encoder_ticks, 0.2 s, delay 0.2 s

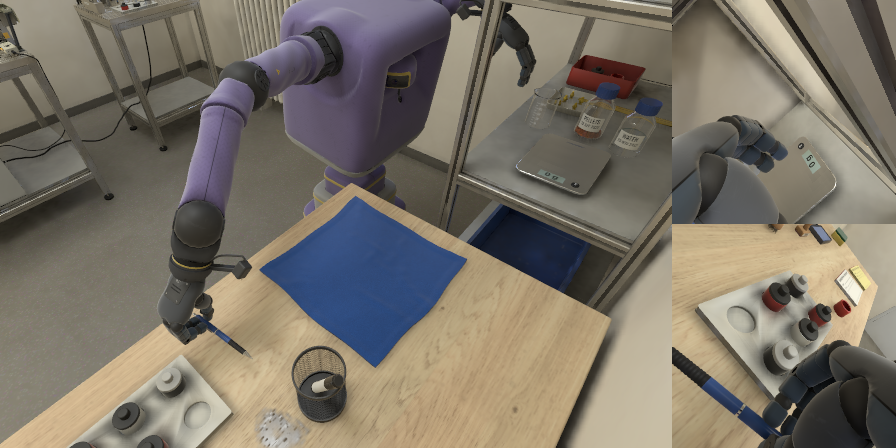R joints -42 115 -14 42 130 -48 42, 344 -839 967, -11 15 -98, 10 -98 -16, 4, tips 16 20 106, 26 40 100, 7 40 100. L joints 120 6 -83 95 77 -96 87, 469 -46 1177, 0 0 -100, -100 0 0, 83, tips 17 11 104, 26 -92 107, 7 -92 107. Torso joints 328. Camera 771 -932 1553, -49 52 -70, 74 67 -3
1570,3361,1885,2526,3532,1501,2527,4,16,20,106,26,40,100,7,40,100,3416,2115,1100,3123,2927,954,3041,83,17,11,104,26,-92,107,7,-92,107,328

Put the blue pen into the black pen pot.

1649,3467,1789,2638,3420,1558,2549,0,17,38,101,26,39,99,7,31,95,3416,2114,1100,3123,2927,954,3041,83,17,11,104,26,-92,107,7,-92,107,327
